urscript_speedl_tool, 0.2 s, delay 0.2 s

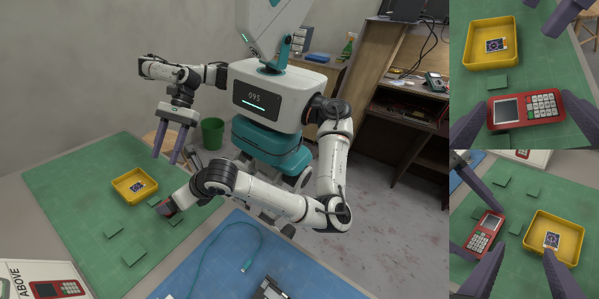R -174 436 522, -27 77 -58, -90 0 43, 58. L -124 511 426, -49 77 41, 64 0 77, 113. Base. Camera 538, 2 61 80, 100 -4 0

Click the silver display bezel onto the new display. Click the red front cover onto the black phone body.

speedl(in_tool([0.000, 0.000, 0.000, 0.00, 0.00, 0.00]), a=5) # right
rq_move(140) # right
speedl(in_tool([-0.011, 0.000, 0.012, 0.00, 0.00, 0.00]), a=5) # left
rq_move(51) # left
set_base([0.000, 0.000, 0.00])
